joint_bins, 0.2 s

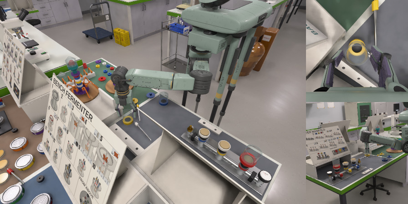R joints -38 106 88 94 74 91 79, 748 -93 66, 0 0 -100, -71 71 0, 75. Torso joints 580. Base. Camera 1098 486 729, -52 -54 -66, -71 70 -2

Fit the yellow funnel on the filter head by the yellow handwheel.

128 128 128 128 128 128 128 159 128 128 128 128
